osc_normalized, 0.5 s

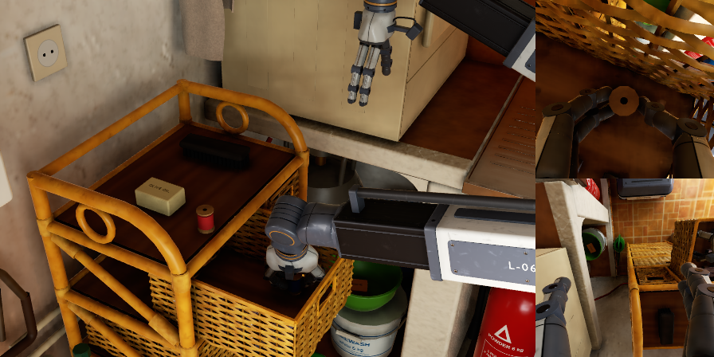R 584 -197 1172, 0 0 -100, 0 100 0, 126, tips 0 -75 146, 12 74 147, -12 74 147. L 614 63 853, 15 -40 -91, -94 -34 0, 24, tips 0 21 145, 12 -21 146, -12 -19 146. Camera 200 889 1698, 41 -72 -55, -87 -49 -1

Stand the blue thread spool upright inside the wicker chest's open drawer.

[0.000, 0.000, 0.000, 0.000, 0.000, 0.000, -1.00, 0.000, 0.000, 0.000, 0.000, 0.000, 0.000, 0.000, 0.000, 0.000, 0.002, -0.002, -0.005, 0.000, 0.000, 0.000, 0.45, 0.000, 0.077, 0.013, 0.000, -0.079, 0.014, 0.000, -0.047, 0.001]
